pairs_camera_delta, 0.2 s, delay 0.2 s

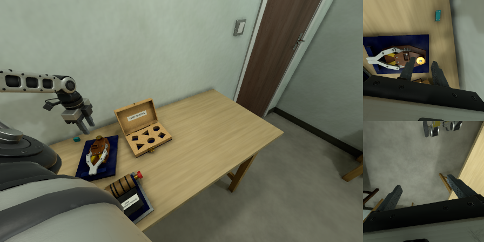R 393 79 23, 0 75 66, -82 -38 42, 110. L -411 30 620, 0 75 67, 0 -67 75, 40. Base. Head 34 42. Camera 541, 0 -75 -66

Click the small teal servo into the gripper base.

R: position x=+0 y=+0 z=+0 | L: position x=-53 y=-10 z=-1 rotation rx=+0.0 ry=-31.1 rz=-27.8 grip=-1 | base forward=+0 left=+0 turn_left=+0.0 | head pan=+0.0 tilt=-0.2
